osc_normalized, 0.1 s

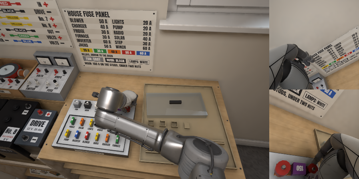R 697 -121 58, 0 1 -100, 83 -56 0, 10, tips 16 32 134, 17 69 135, 7 49 68, -11 46 60. L 689 70 619, 0 0 -100, -100 0 0, 104, tips 9 10 133, 25 -112 135, 7 -113 135, -11 -113 131. Base. Camera 257 -187 711, 65 4 -76, 2 -100 -3

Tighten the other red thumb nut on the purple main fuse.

[-0.001, -0.005, 0.013, 0.000, 0.000, 0.000, 0.79, 0.000, 0.000, 0.000, -0.003, 0.009, 0.001, 0.000, 0.000, 0.000, 0.000, 0.000, 0.000, 0.000, 0.000, 0.000, 0.000, 0.000, 0.000, -1.00, 0.000, 0.000, 0.000, 0.000, 0.000, 0.000, 0.000, 0.000, 0.000, 0.000, 0.000, 0.000, 0.000, 0.000, 0.000]
